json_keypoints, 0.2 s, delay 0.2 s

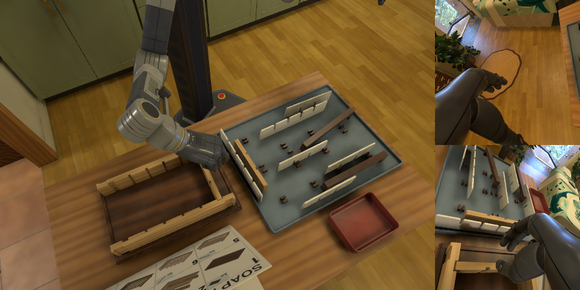R 373 -510 119, 2 3 -100, 84 55 3, 21, tips 15 29 124, 23 65 125, 6 65 125, -10 40 66, -22 39 59. L 493 113 266, 0 0 -100, -100 0 0, 96, tips 15 12 123, 21 -106 124, 4 -106 125, -13 -107 122, -28 -104 102. Base. Camera 603 -761 759, -32 40 -86, 83 55 -5
{"right": {"points": [370.7, -514.3, 238.5, 355.5, -521.4, 117.9, 390.0, -498.9, 119.3], "thumb": [15.3, 28.8, 124.5], "index": [23.5, 65.2, 125.5], "middle": [6.2, 64.8, 125.5], "ring": [-9.9, 40.2, 65.9], "little": [-21.7, 39.4, 59.4]}, "left": {"points": [493.2, 112.5, 385.9, 434.9, 112.7, 266.1, 550.9, 112.7, 265.8], "thumb": [15.0, 12.0, 123.1], "index": [21.1, -105.7, 124.2], "middle": [4.0, -106.2, 125.3], "ring": [-12.6, -106.9, 121.5], "little": [-28.2, -104.4, 102.2]}, "base": [0.0, 0.0, 0.000]}

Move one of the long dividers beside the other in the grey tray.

{"right": {"points": [364.2, -497.9, 241.8, 348.4, -500.1, 121.0, 388.3, -488.6, 122.8], "thumb": [15.3, 28.7, 124.5], "index": [23.4, 65.2, 125.5], "middle": [6.2, 64.9, 125.5], "ring": [-9.9, 40.2, 66.0], "little": [-21.5, 39.4, 59.5]}, "left": {"points": [493.2, 112.3, 385.9, 435.1, 112.5, 266.0, 551.1, 112.5, 265.9]}, "base": [-0.2, 0.0, 0.000]}
